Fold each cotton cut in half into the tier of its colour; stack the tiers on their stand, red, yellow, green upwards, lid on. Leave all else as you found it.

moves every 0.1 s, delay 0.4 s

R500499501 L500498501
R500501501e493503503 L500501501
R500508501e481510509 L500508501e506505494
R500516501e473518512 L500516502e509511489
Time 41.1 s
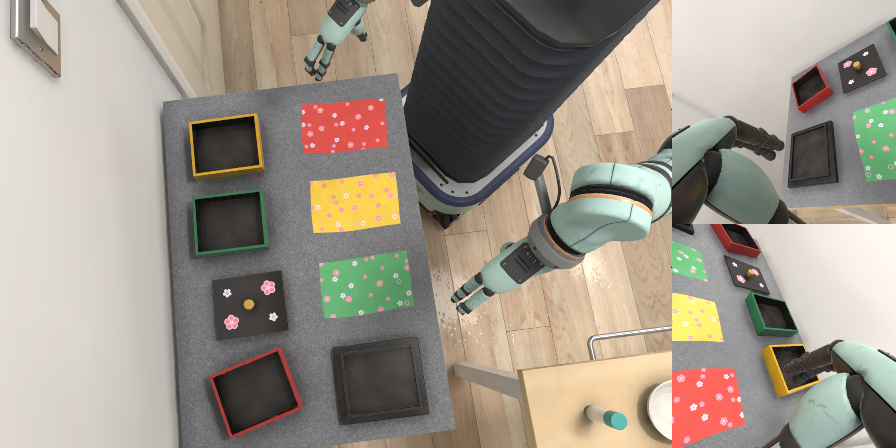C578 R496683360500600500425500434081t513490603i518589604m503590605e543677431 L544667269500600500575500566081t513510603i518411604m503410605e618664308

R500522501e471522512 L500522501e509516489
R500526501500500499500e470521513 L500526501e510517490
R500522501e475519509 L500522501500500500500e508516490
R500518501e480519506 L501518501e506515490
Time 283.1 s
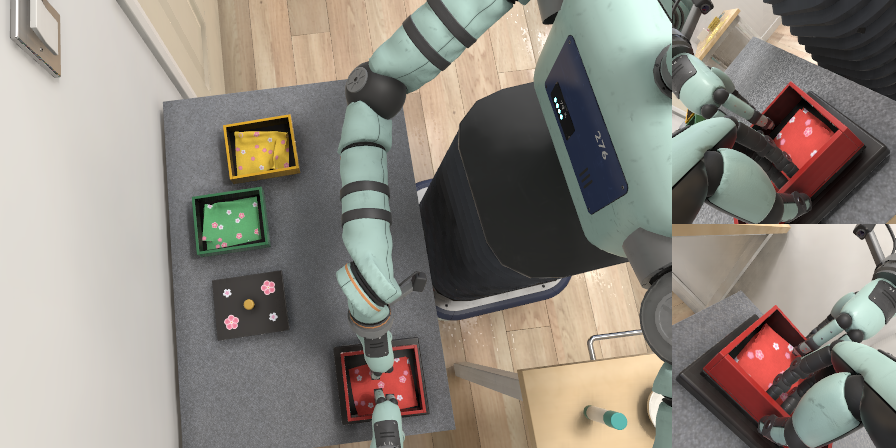C578 R511713244500600500511500401011t513527604i520551605m503551605e510672339 L514714219500600500510500401013t513474605i518448605m503448605e577638180

hold
R501497502 L500497501
R501494502 L500494501
R500489501 L500489501
R500483500 L501483500
R500479502 L500479502
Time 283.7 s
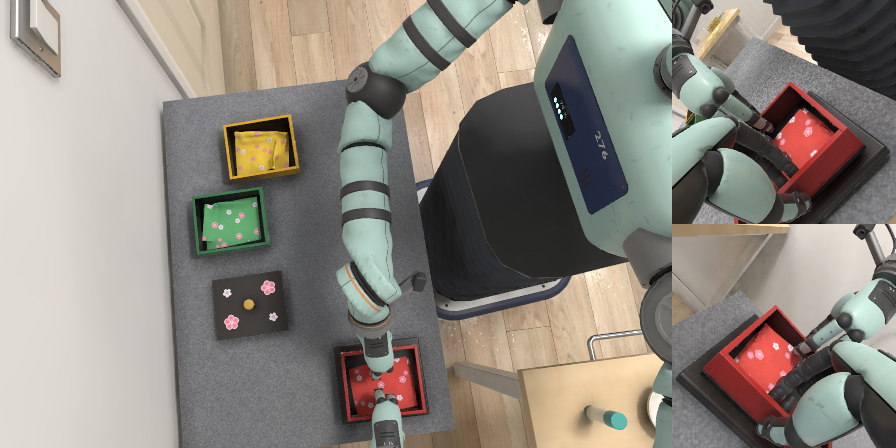C578 R511713244500600500511500401014t513526605i518552606m503553606e510672339 L514714219500600500510500401013t513474605i518448605m503448605e577638180

R499481506 L498481506
R495485511 L496485511
R491488519 L491489519
R488490526 L487491527
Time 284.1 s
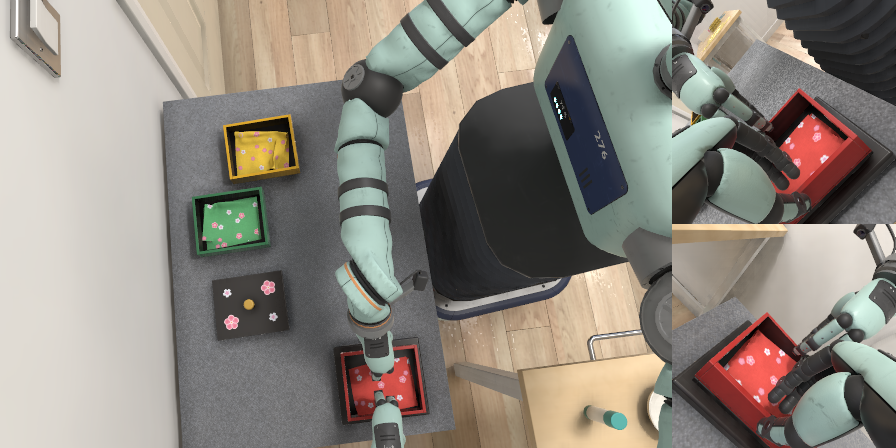C578 R511708244500600500511500401014t513526605i518552606m503553606e508670339 L514708219500600500510500401013t513474605i518448605m503448605e578636180

R486492530 L485493530
R485495530 L485495530
R487497528 L487497528
R489498526 L488498525
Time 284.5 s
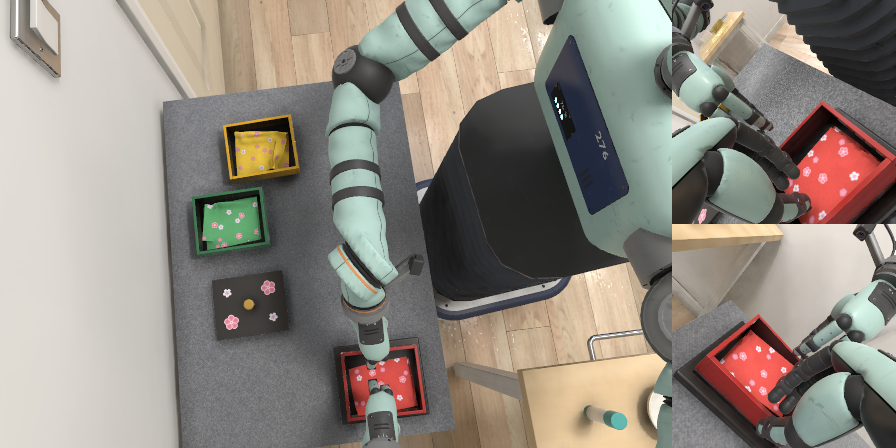C578 R508702250499600500511500401014t513526605i518552606m503553606e505669344 L510703225500600500510500401013t513474605i518448605m503448605e576634180

R490499525 L487499524501499501500
R490500526 L487499524
R490500526 L488499525e479505510
R489499525500499499500 L488498525
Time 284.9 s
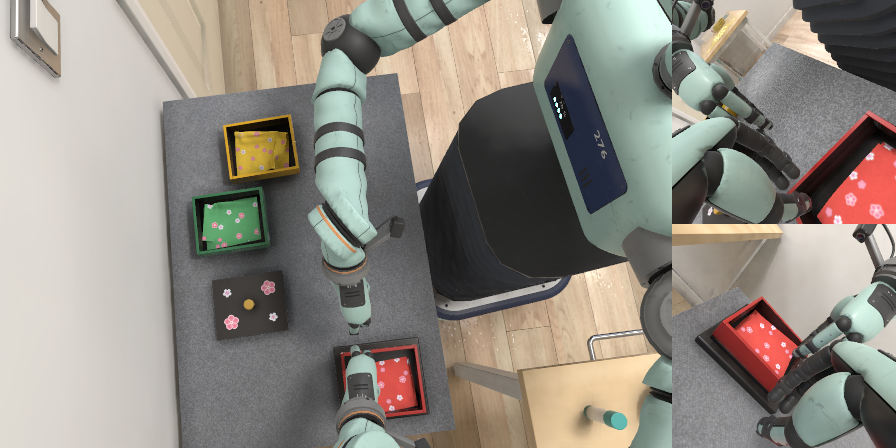C578 R501700262499600500511500401014t513526605i518552606m503553606e501669356 L504702238501600500510500401013t513474605i518448605m503448605e567637183

R488498525 L488498526500499500500
R488499525e500500520 L488498526
R488499526501499500500e501501521 L487499525
R487499527 L487499526
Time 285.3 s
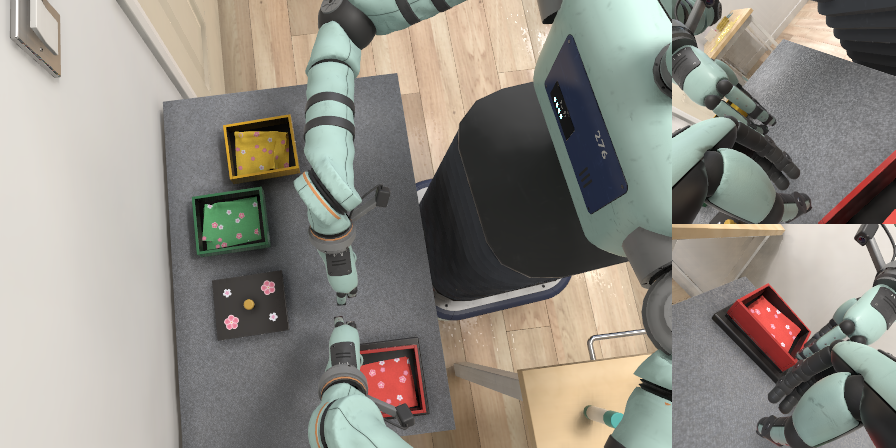C578 R497701273500600500511500401014t513526605i518552606m503553606e500669367 L498702248500600501511501401013t513474605i518448605m503448605e558640186

R488499526 L487499526500499501500
R488500525 L487499526
R489500525 L488499526
R489499526500499500500 L488499526
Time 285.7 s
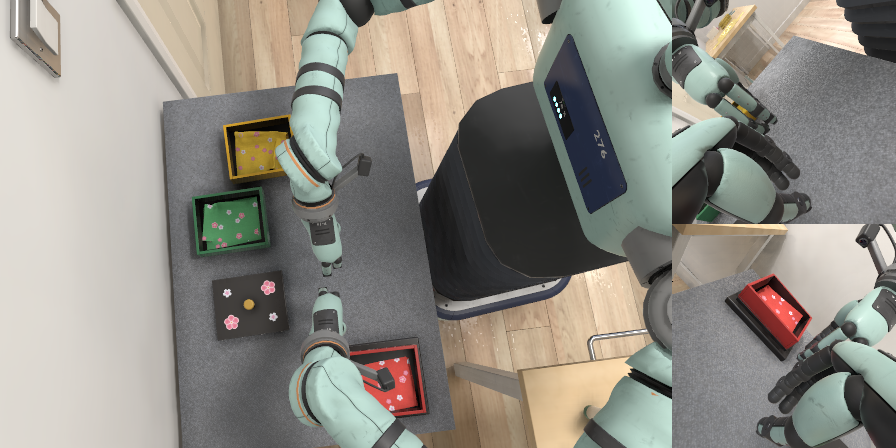C578 R491701285500600500513500401014t513526605i518552606m503553606e500669377 L492702260501600501512501401013t513474605i518448605m503448605e549643192

R488500525 L488499525
R488501525 L487499525500499501500
R488500526 L488499525
R488500526 L489499525
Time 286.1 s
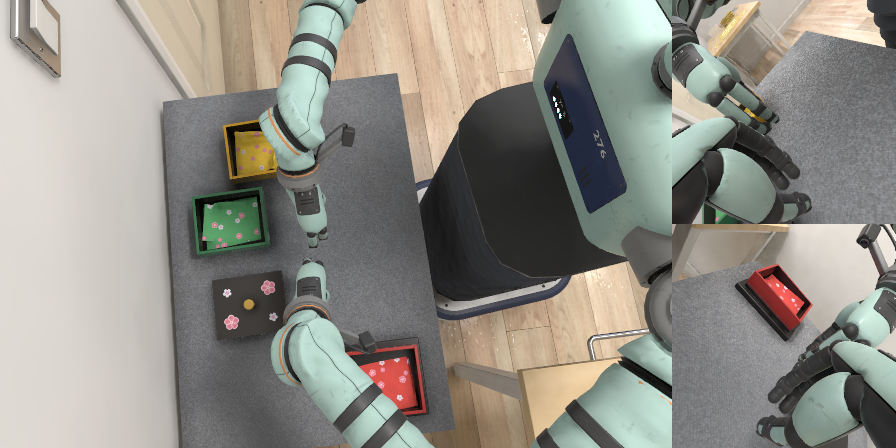C578 R485701296500600500513500401014t513526605i518552606m503553606e501668387 L486702271500600501513501401013t513474605i518448605m503448605e541645199

R488501525500499500500 L488500525500499500500
R488501524 L487500525
R489500524 L487500524e485500524
R490500523 L488500524500499501500
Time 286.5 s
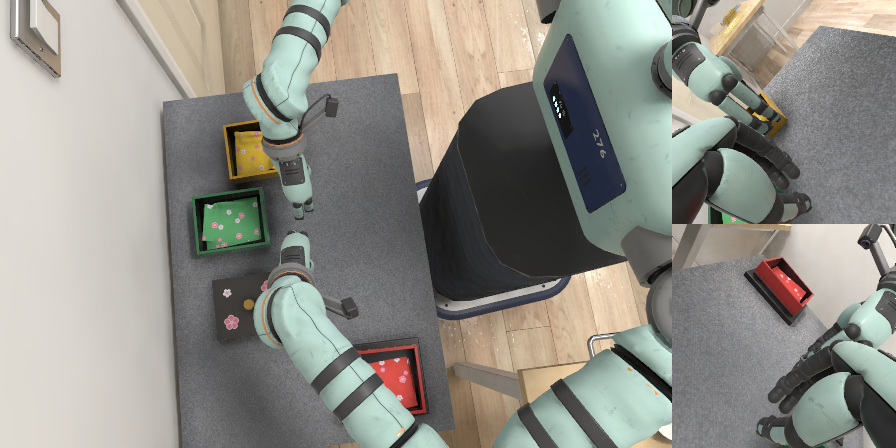C578 R480702308500600500513500401014t513526605i518552606m503553606e503666396 L480703282500600501513501401013t513474605i518448605m503448605e533647208

R489500524 L488499524
R488501525501499500500 L489499523
R488500524 L489500523
R488501524e505500507 L488501523501499501500
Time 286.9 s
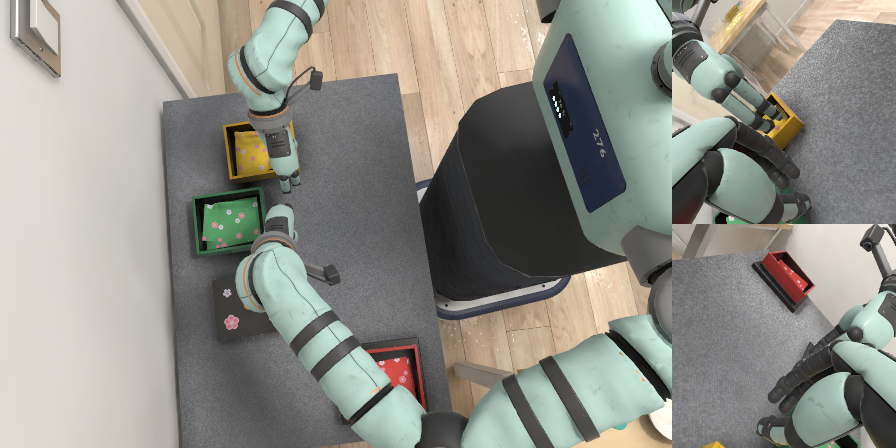C578 R474703319500600499514499401014t513526605i518552606m503553606e505664403 L474703294501600500514500401013t513474605i518448605m503448605e526648218

R489502524 L488501523
R489502524 L489502523
R490504523 L489504523
R491507522 L489506522
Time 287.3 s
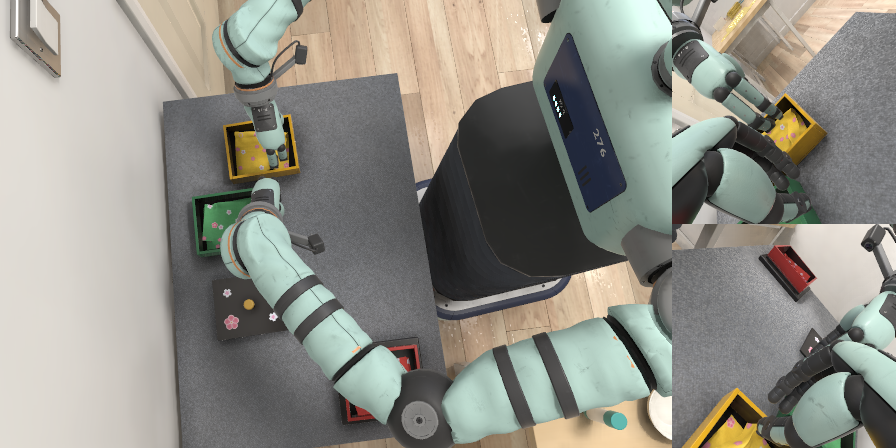C578 R468703330501600500515500401014t513526605i518552606m503553606e507662408 L468704304501600501515500401013t513474605i518448605m503448605e521648229

R491507519 L490508519
R493507516 L493507515
R496505511 L496504510
R498501505 L498501506
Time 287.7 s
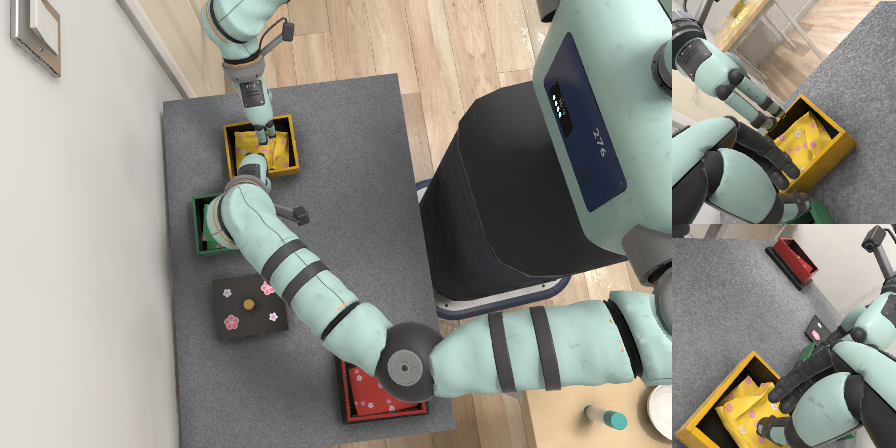C578 R463706341501600500515500401014t513526605i518552606m503553606e510661412 L462706315501600501515501401013t513474605i518448605m503448605e518650242

R500499501
hold
L502499499
hold
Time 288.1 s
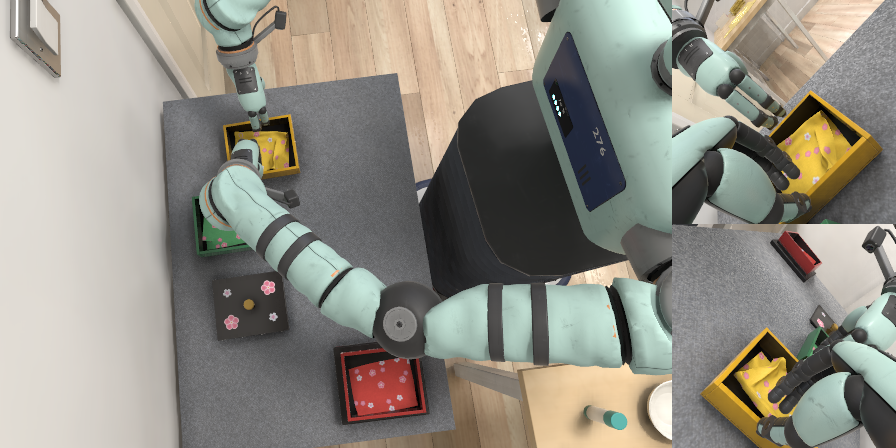C578 R460709347501600500515500401014t513526605i518552606m503553606e512662414 L459710321501600501515501401013t513474605i518448605m503448605e517651254

hold
hold
R501498498 L502497498
L502497497
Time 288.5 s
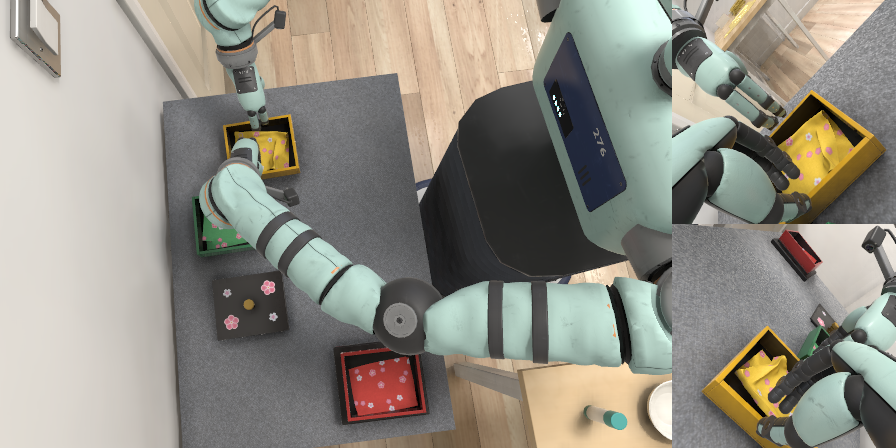C578 R460709347501600500515500401014t513526605i518552606m503553606e512662414 L459710322500600501516501401013t513474605i518448605m503448605e517651256

hold
hold
hold
Lt506498500i500493501m500498501
Lt527486496i502473500m500490503
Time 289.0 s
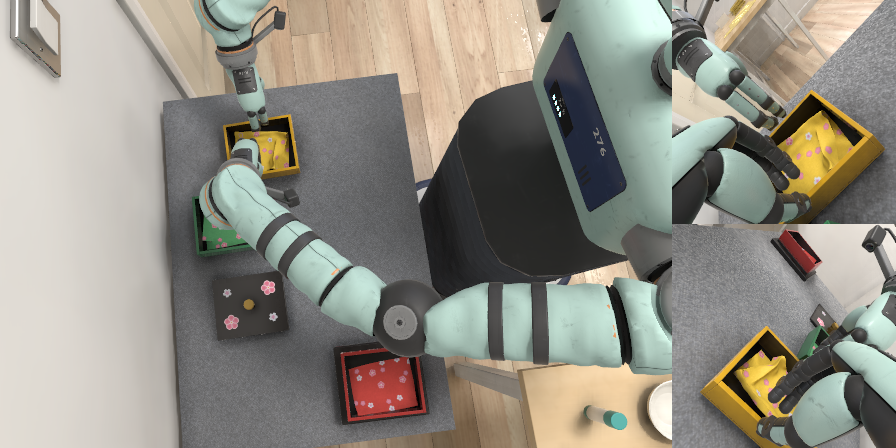C578 R460709347501600500515500401014t513526605i518552606m503553606e511662413 L459710321500600501516501401013t513474605i518448605m503448605e517651255

Lt540471484i503449490m500455501
Lt537457471i504445481m500440491
Lt514452463i503460479m500443482
Lt494462470m500466482
R502499499500499500500 L502497501t492480483i501489490
R502500498m500503500 Lt492493496i499498498m500498498
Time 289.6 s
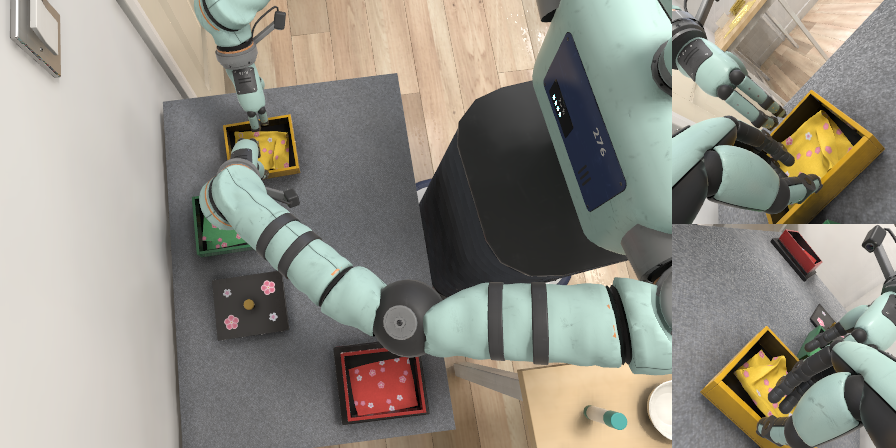C578 R460709347501600500515500401014t513526605i518552606m503553606e511662413 L459710321500600501516501401027t545458598i520412603m503422610e517651255

Lt497507505i496516510m500521511
Rm500505501 Lt493519510i493544516m500565508
Lt485531509i495560511m501579482
Rm500501501 Lt475538500i497553504m502562461
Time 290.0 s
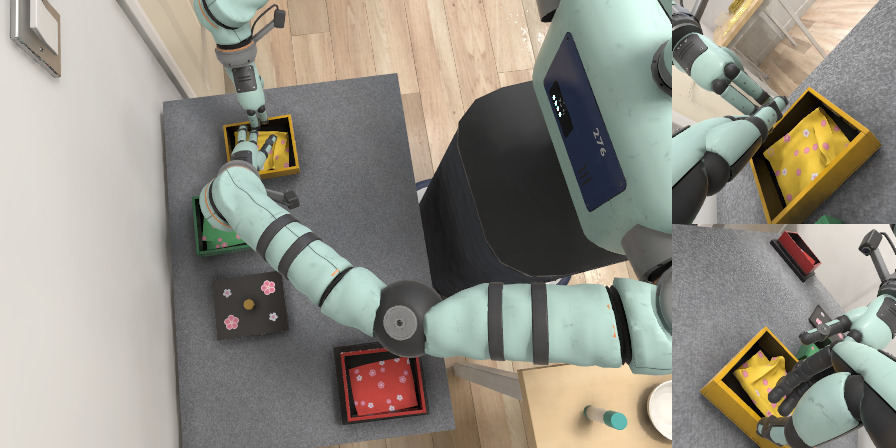C578 R460709347500600499516499401012t513526605i518552606m503550605e512662414 L459710321500600500516500401018t551415564i521391592m503377591e518651255

Rm500499500 Lt477531495i500532497m502528465
Lt484521494m501506484
Lt493509497m500502494
Lt496503499m500501496
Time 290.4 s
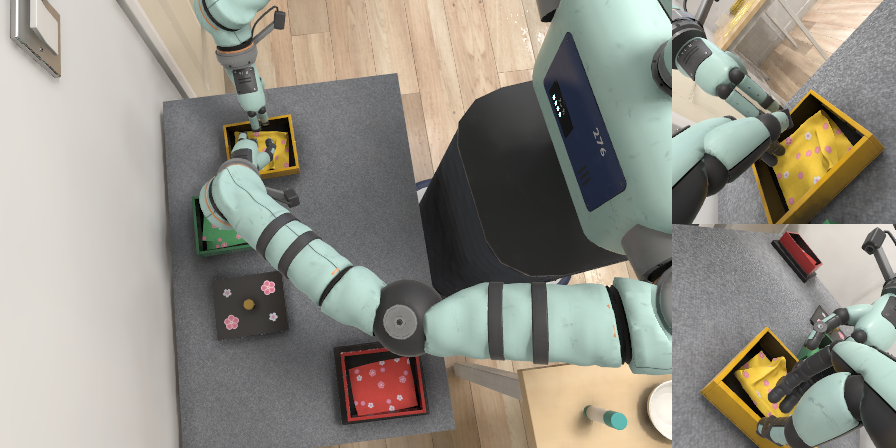C578 R460709347501600500516499401014t513526605i518552606m503554605e511662413 L459710321500600501516501401000t542430574i515427608m503436601e517651255

R500498500m500499500 L503498499t499501499
R498498499t500501500i500499500m500498500 L504498498t499501500m500500498
R494498498 L507498499
R490498498t500502500i500498500m500498500 L510497500t499501500
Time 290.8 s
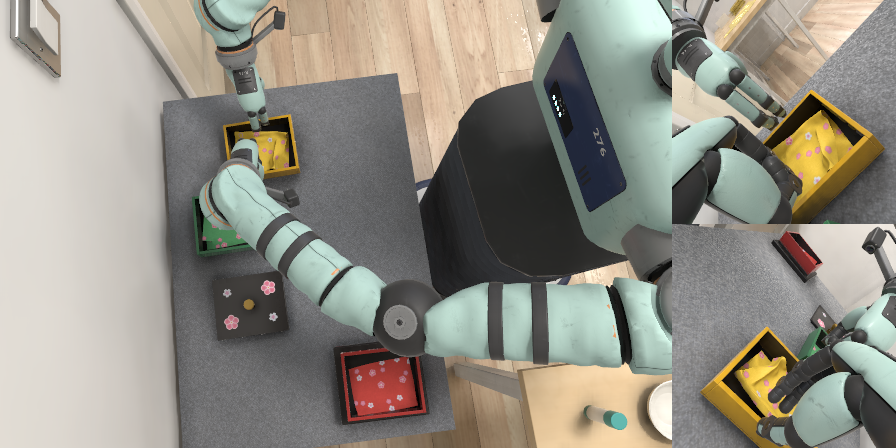C578 R460709347501600500516500401014t513526605i518552606m503553606e511662413 L459710321500600501516501401000t521461568i515459605m505463566e518651255

R488499497 L511497501t499500500
R488499495t500502500i500497500m500498500 L512498503499500500500
R489499494t500504499i500496499m500498499 L512499503t499500500e499497495
R490498493t500502500i500497500m500498500 L511498503t499500500
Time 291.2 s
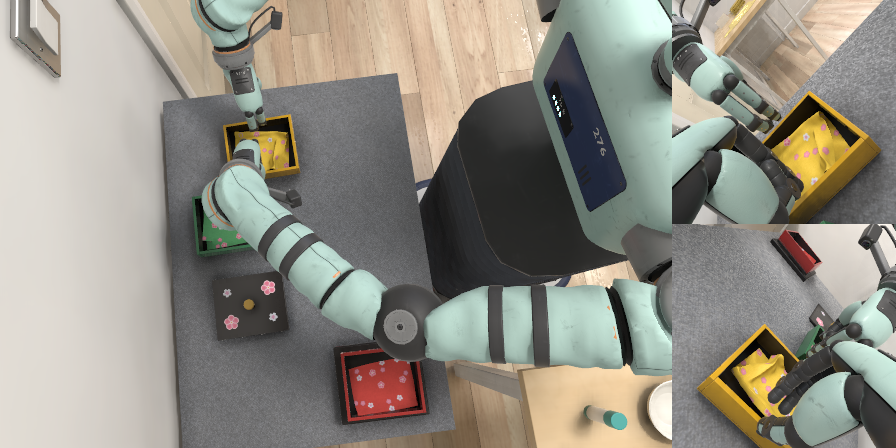C578 R458709347501600500516500401012t513527605i518552606m503552606e510662412 L460710321500600501516501401000t520463568i515460604m505464563e518651253

R492498492t500503499i500497499m500499499 L510498504
R494499492t499500500i500499500m500499500 L508499504
R497500490t500502499i500498499 L507499505
R500500487t500499500i500500501 L507499506
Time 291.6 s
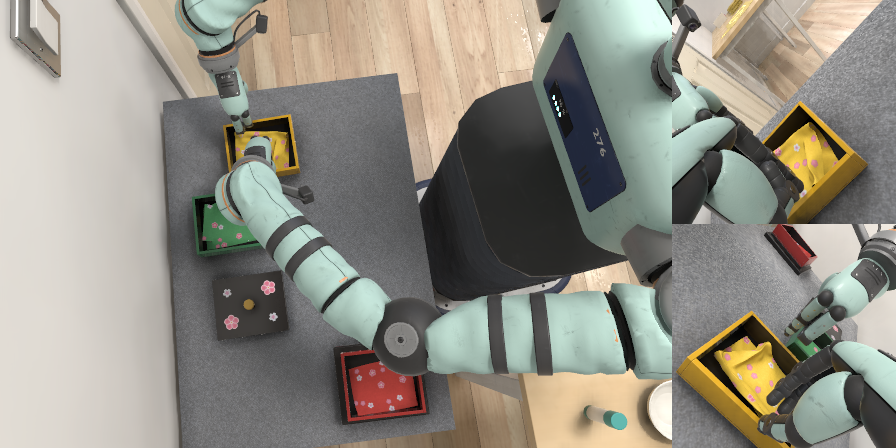C578 R452710345501600500516500401008t513529605i517549606m503550605e507662407 L464710322500600500516500401000t519463568i515461604m505463563e517651249

R503501484t500504500i500496500m500495500 L505499508
R505502483i500496500 L502500511
R506502483m500495500 L499500512
R506502485t500503500m500498500 L498501512
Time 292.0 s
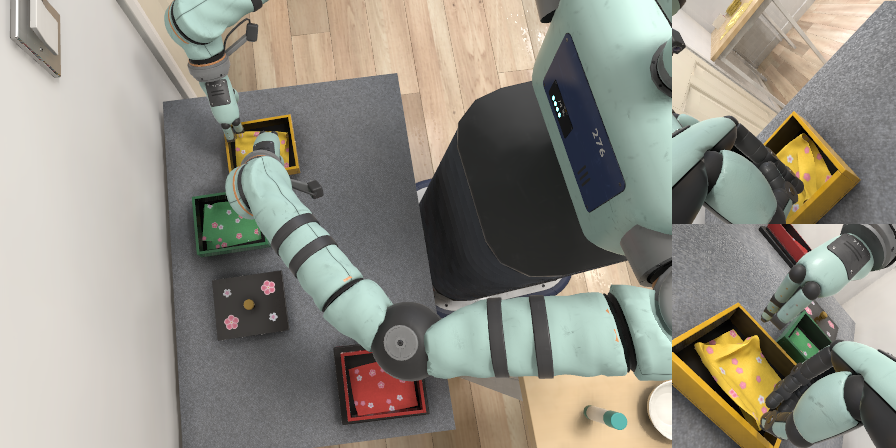C578 R449710341501600500516500401004t512531604i517546605m503548605e504662403 L468710325500600500516500401000t518463568i515461604m505463563e517651248

R504504491t501504499i500496499 L499502509
R502506496 L499503505
R502508498i500495499m500499500 L500504502
R502509499 L501506500
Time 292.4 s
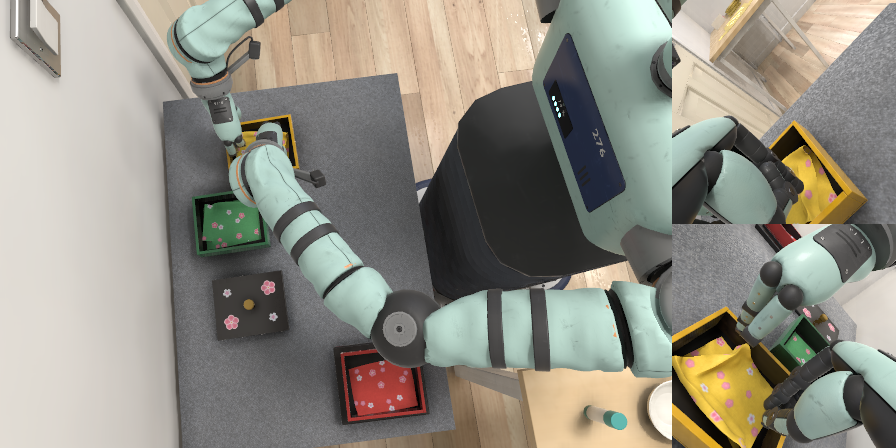C578 R450712334501600500516500401000t512534604i518544606m503544605e503664399 L468711329500600500516500401000t518463568i515461604m505463563e517651253

R501507500 L501505499
R501505500t501504499m500499499 L502503499
Rm500499499
hold
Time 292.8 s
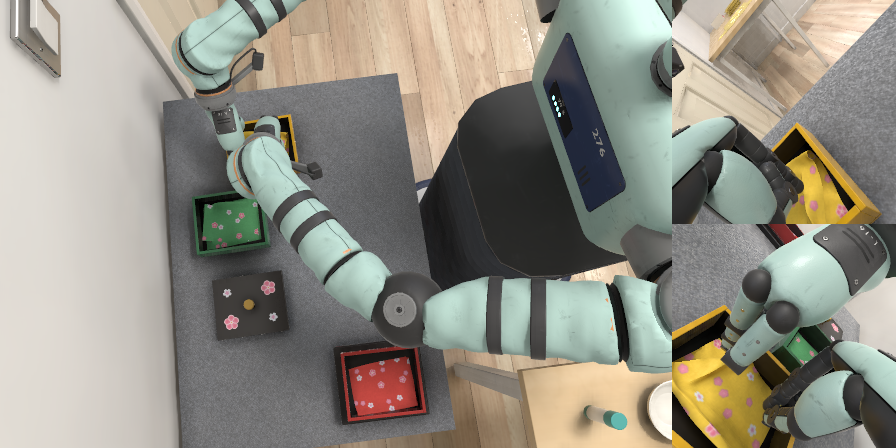C578 R451715332501600500516500401000t513535604i518543606m503543605e503665397 L467713333500600500516500401000t518463568i515461604m505463563e518652258

hold
R501499500
hold
R501499499
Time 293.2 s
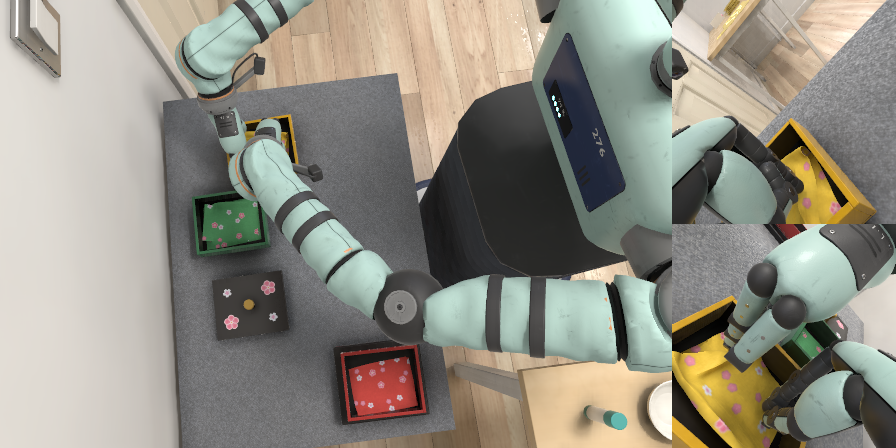C578 R451718332501600500516500401000t512534605i518541605m503542605e504667396 L467715332500600500516500401000t518463568i515461604m505463563e518654258

R501500499
hold
R501500500
hold
R502499499
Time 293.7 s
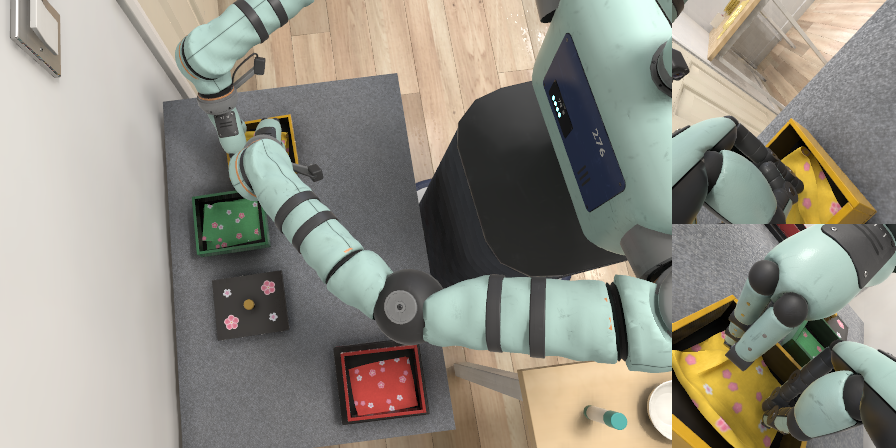C578 R451718332501600500516500401000t512534605i518541605m503542605e504667396 L467715332500600500516500401000t518463568i515461604m505463563e518654258

R502499499
hold
hold
hold
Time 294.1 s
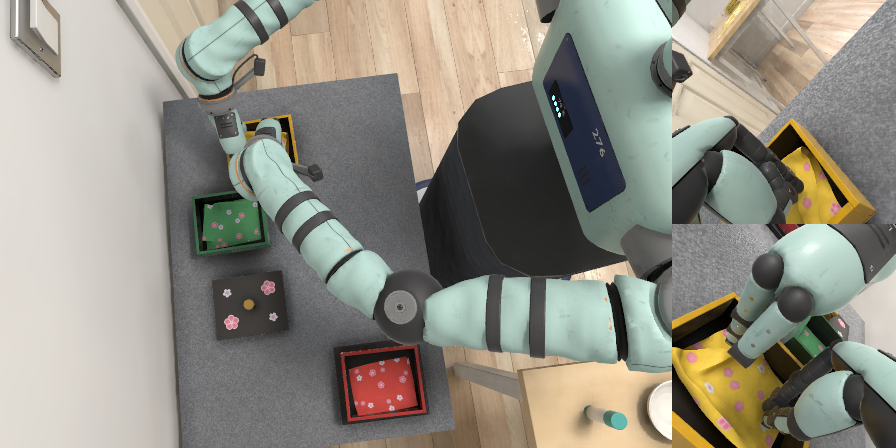C578 R451719332501600500516500401000t512534605i518541605m503542605e504667396 L467715332500600500516500401000t518463568i515461604m505463563e518654258

R501499500 L502500500
L502502501
R501499499i499497499 L503502501
R501499499 L503502501
L502502500
L502501499
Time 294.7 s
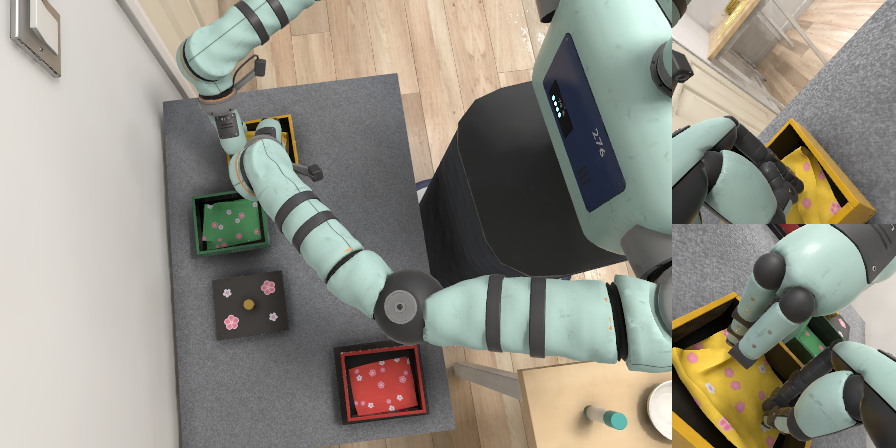C578 R451719332501600500516500401000t512534605i518541605m503542605e504667396 L467716333500600500516500401000t518463568i515461604m505463563e519654259

R501499500 L502501499
L502502499
R502500499 L502502499
L502502499
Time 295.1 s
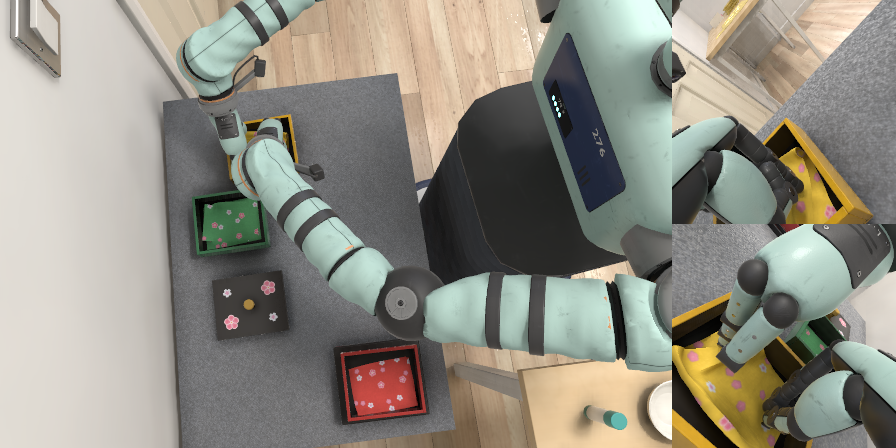C578 R451720332501600500516500401000t512534605i518541605m503542605e504668396 L468717333500600500516500401000t518463568i515461604m505463563e519655260

L502502500
L501501500
L501501499
R501499500
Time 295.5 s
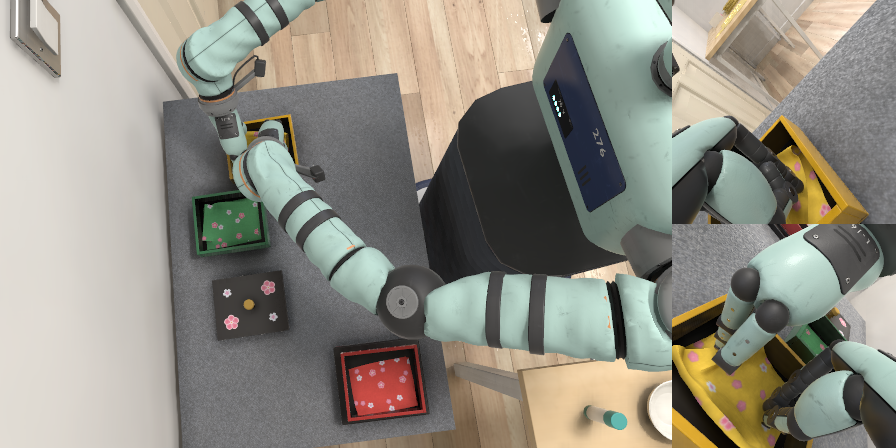C578 R451720332500600500516500401000t512534605i517541605m503542605e504668396 L468719333500600500516500401000t518463568i515461604m505463563e519656260

hold
hold
hold
Li499498501
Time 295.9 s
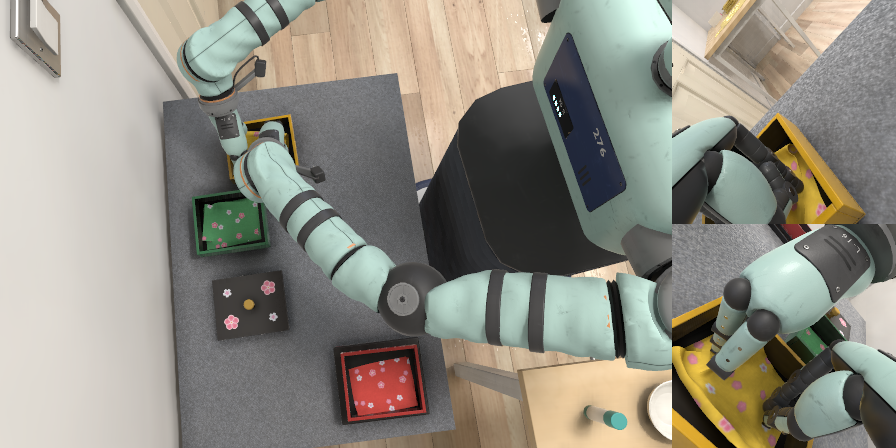C578 R451720332500600500516500401000t512534605i517541605m503542605e504668395 L468720333500600500516500401000t518463568i515461604m505463563e520657261

R501500499
L501499499i500499500
hold
Li500501500
R501499500 Li499500500
L502499499
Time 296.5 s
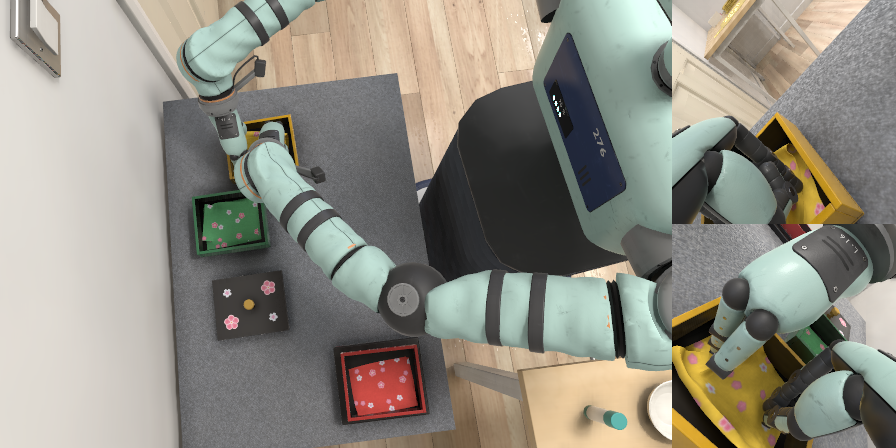C578 R451720332500600500516500401000t512534605i517541605m503542605e504668395 L468720333500600500516500401000t518463568i514460605m505463563e520657261

hold
R502500499 L503499500i500499500
L504499500
R501499499 L504499500i500499500
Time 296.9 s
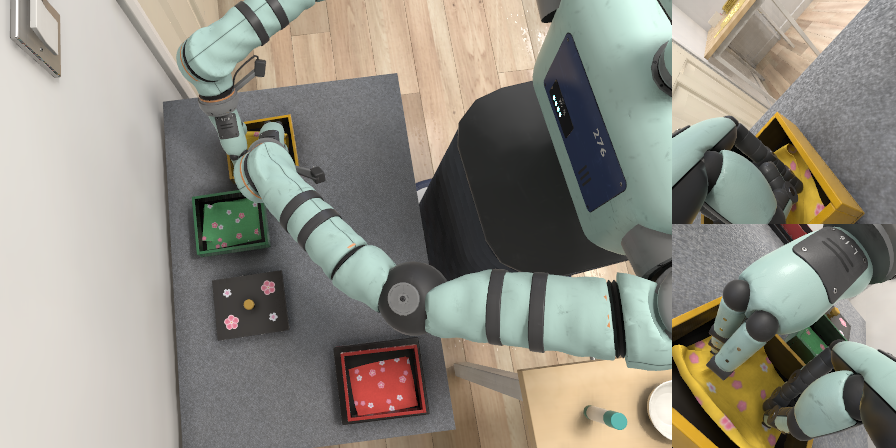C578 R451720332501600500516500401000t512535605i517542605m503542605e504668395 L468720333500600500516500401000t518463568i515460604m505463563e520657261

L504499500
L504499500
L504498500
L504498500i500500501
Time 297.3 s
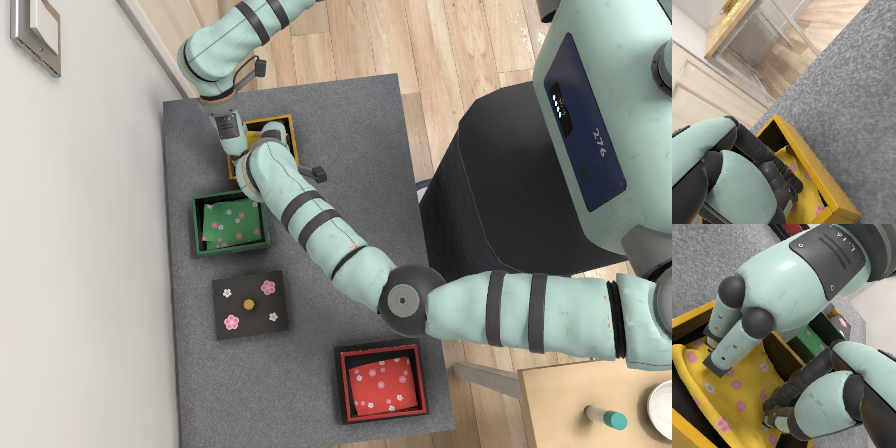C578 R451720332500600500516500401000t512534605i517542605m503542605e504668395 L469720333500600500516500401000t518463568i515461604m505463563e520657260

L504499500i500501500
L504499500
L504499500i500499500
Li500499500
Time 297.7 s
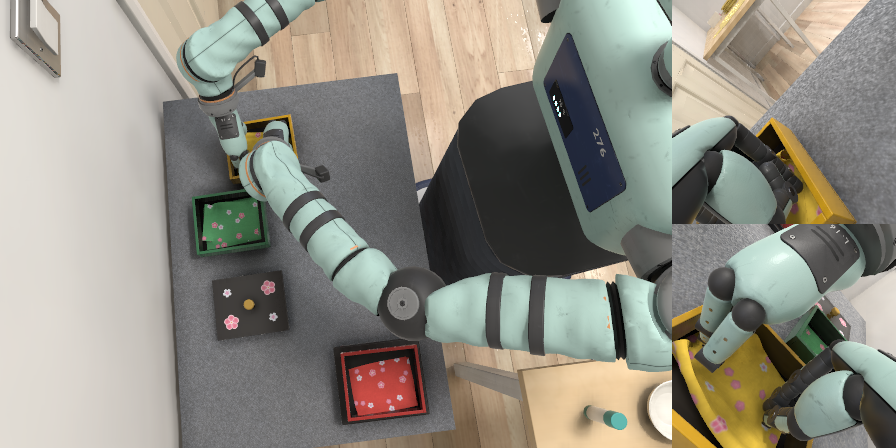C578 R451720332501600500516500401000t512534605i517542605m503542605e504668395 L470720334500600500516500401000t518463568i515460604m505463563e520657260

Li500500499
Li500502499
hold
L501497499i500503499
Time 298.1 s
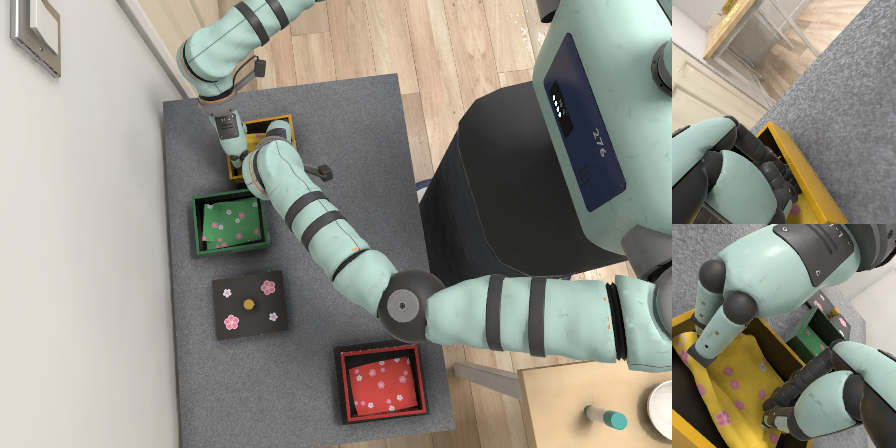C578 R451720332501600500516500401000t512534605i517542605m503542605e504668395 L471720334500600500516500401000t518463568i515462604m505463563e520657259

L501496500i501504499
L500493500i500501500
L500490499i500498501
L500487498i499497502
L500485496
L500484493i499497501
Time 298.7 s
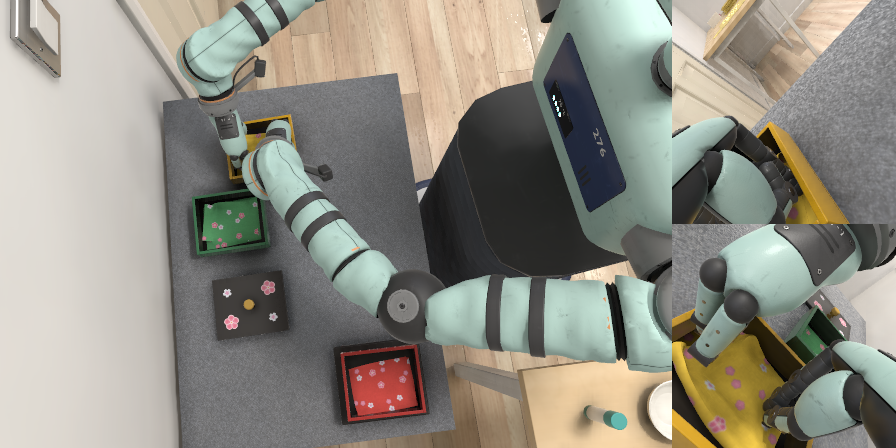C578 R451720332501600500516500401000t512534605i517542605m503542605e504668395 L471720334500600500516500401000t518463568i516465602m505463563e519656259

L500483491
L500484491i500499501
L501488490
L501491488
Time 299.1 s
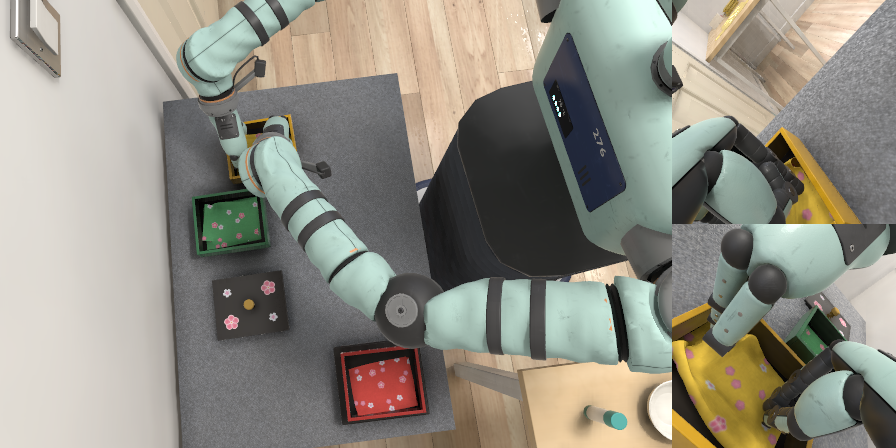C578 R451720332501600500516500401000t512534605i517542605m503542605e504668395 L470715334500600500516500401000t518463568i515462604m505463563e519654257

R501500500 L500493487i500498501
L500496488
R502499500 L501497491
L500498494
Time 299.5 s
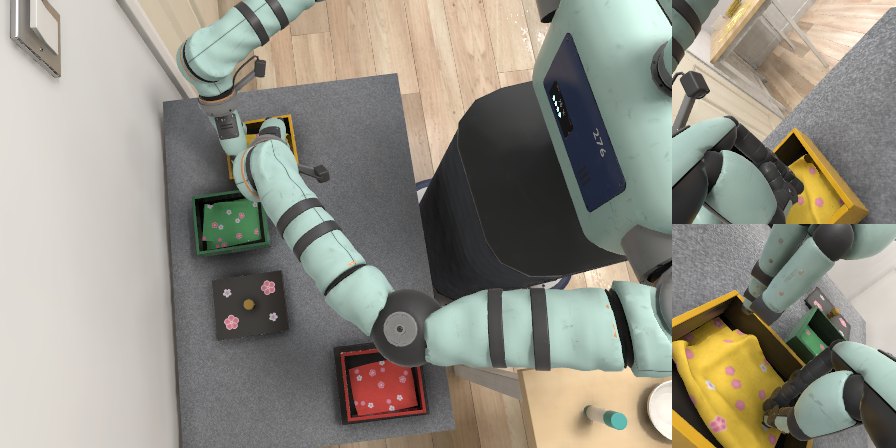C578 R451720332501600500516500401000t512534605i517542605m503542605e504668395 L470709330500600500516500401000t518463568i515461604m505463563e517651251

hold
R501500500
hold
R501499499t501504499
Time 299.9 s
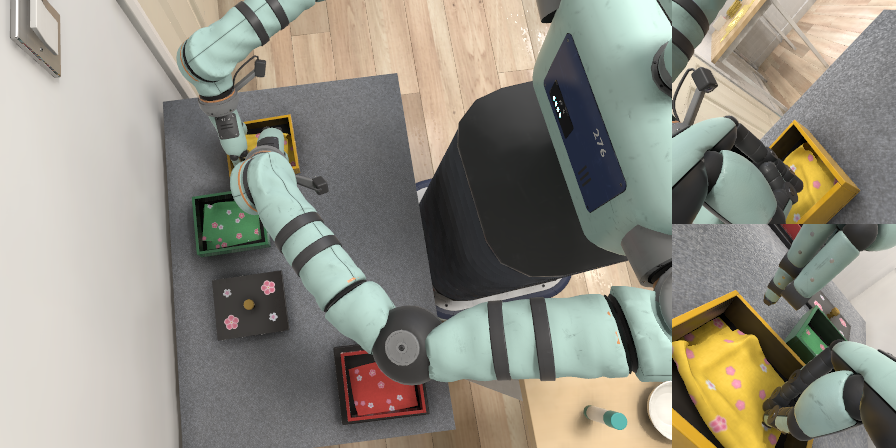C578 R451720332500600500516500401000t512535604i517542605m503542605e504668396 L469708325500600500516500401000t518463568i515459605m505463563e518651247

L501499500
L501499502
L501501504
Rm500499500 L501504507
L500506510501500500500
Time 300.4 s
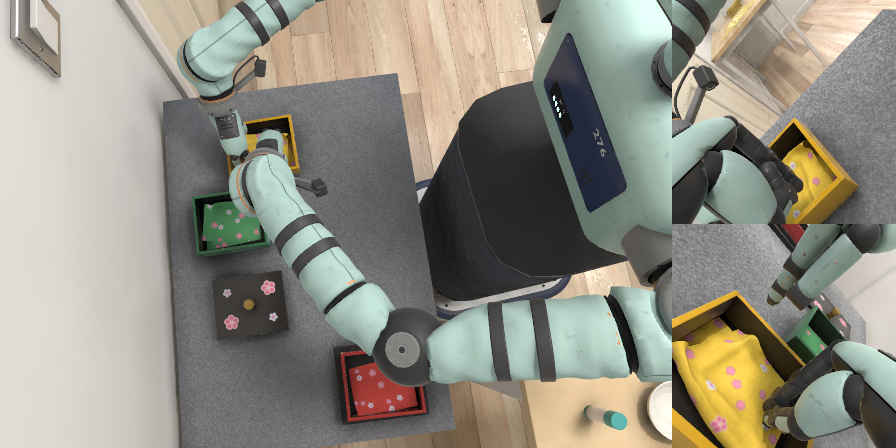C578 R451720332501600500516500401000t512535605i517542605m503542605e504668396 L469708324500600500516500401000t518463568i515459605m505463563e518651247

L500507511
L500509511
L501510510
L501510508
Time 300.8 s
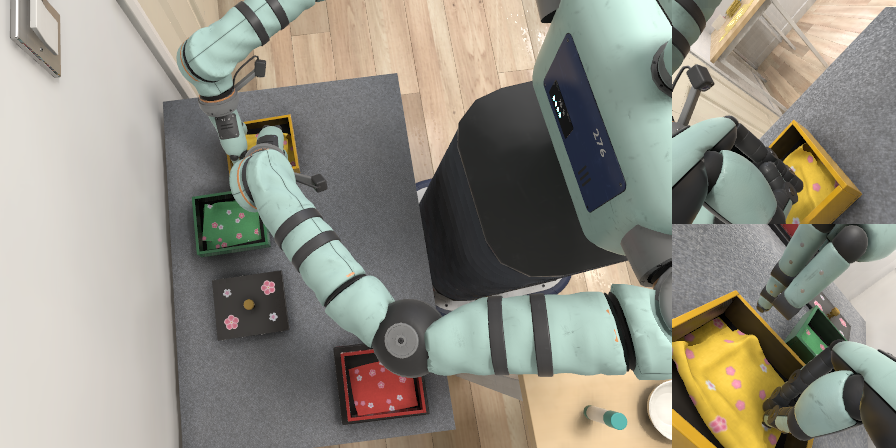C578 R451720332501600500516500401000t512535605i517542605m503542605e504668396 L469710327500600500516500401000t518463568i515459605m505463563e518651249

L501510505
L501509503
L501505502
L501502501
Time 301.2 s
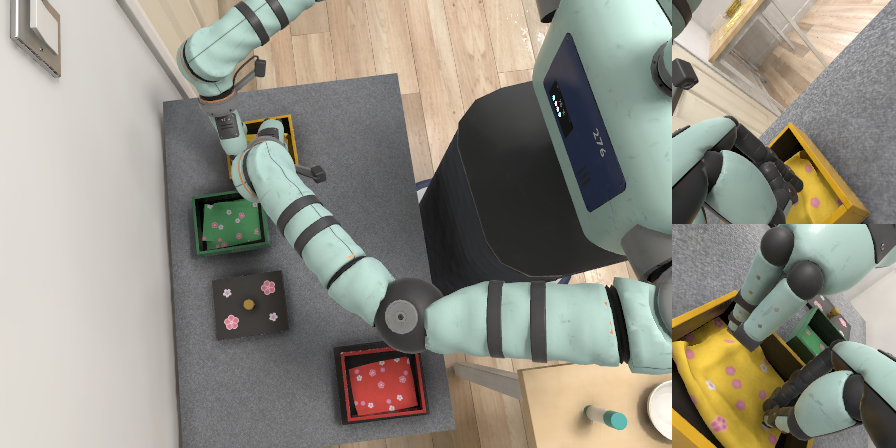C578 R451720332501600500516500401000t512535605i518542605m503542605e504668395 L468714332500600501516501401000t518463568i515459605m505463563e518654256

hold
hold
L502498499
hold
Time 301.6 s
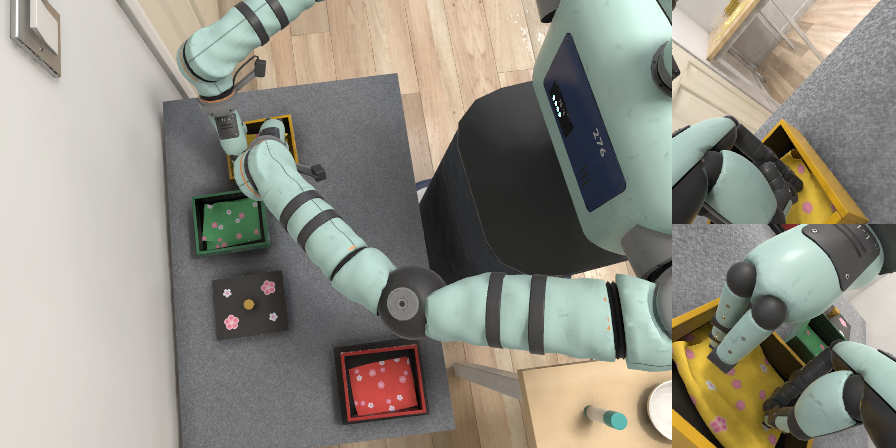C578 R451720332500600500516500401000t512535605i517542605m503542605e504668395 L468718334500600501516501401000t518463568i515459605m505463563e520657260

L502499500
L502499502
L502499503
L501498504
L501498504
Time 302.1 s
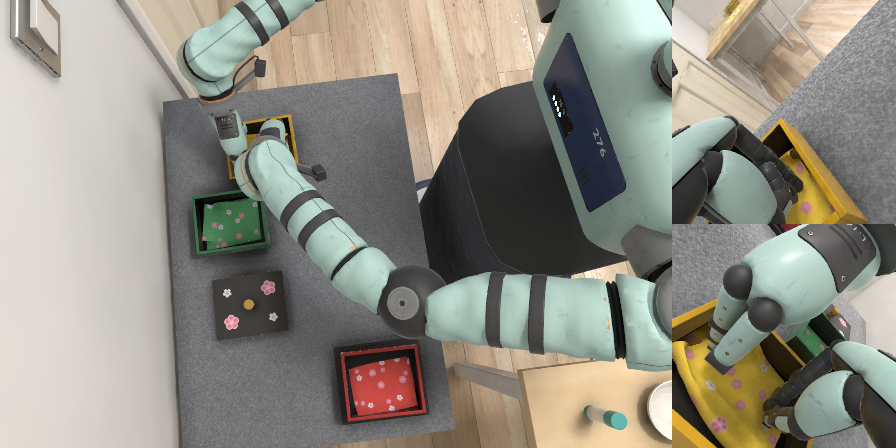C578 R451720332501600500516500401000t512535605i517542605m503542605e504668395 L468719334500600501516501401000t518463568i515459605m505463563e520657260

L502498504499499501500
Rt501505499 L502498504
L501499504500500500500e500496509
L501499505e499495510
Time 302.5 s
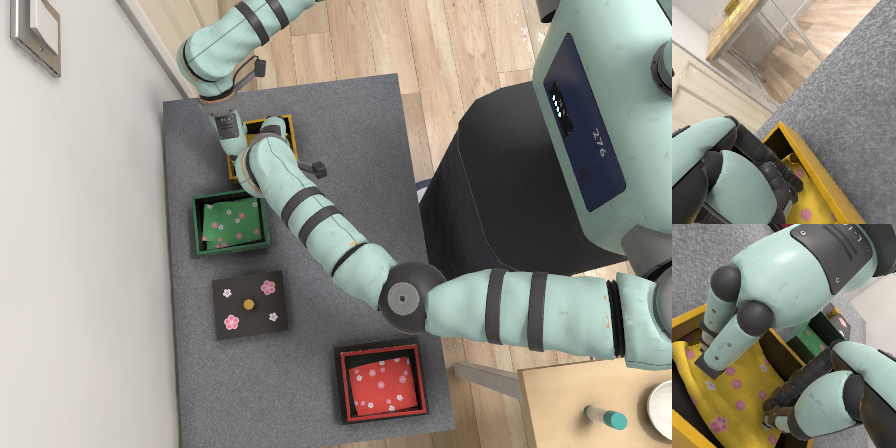C578 R451720332501600500516500401000t512535605i517542605m503542605e504668395 L468719336500600501516501401000t518463568i515459605m505463563e520657262

R501500500i500496498 L501498504e500496509
Rm500498499 L501497504e500497508
L501498504e500497508
L501499503e500498508
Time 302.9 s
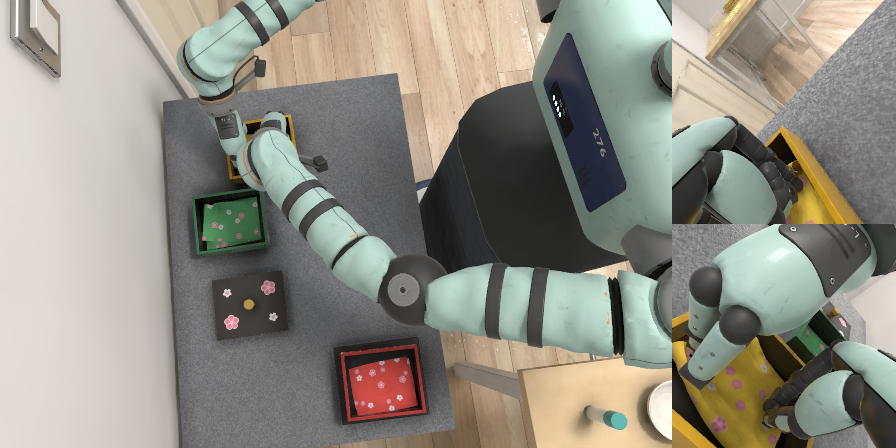C578 R451720332500600500516500401000t512535605i518542605m503542605e504668395 L468719338500600500516500401000t518463568i515459605m505463563e520656264

R501499499m500499500 L500499502e500498507
Le500498506
hold
L502497500
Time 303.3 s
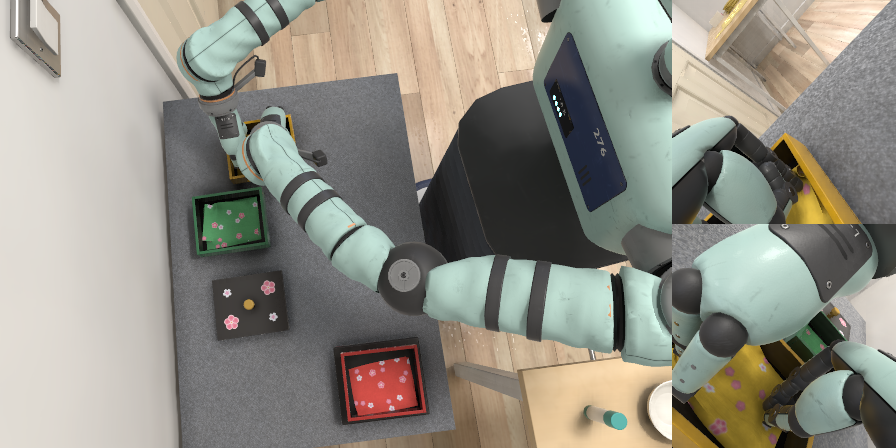C578 R451720332500600500516500401000t512535605i518542605m503542605e504668395 L468719340500600500516500401000t518463568i515459605m505463563e520654267

hold
hold
hold
L501499499
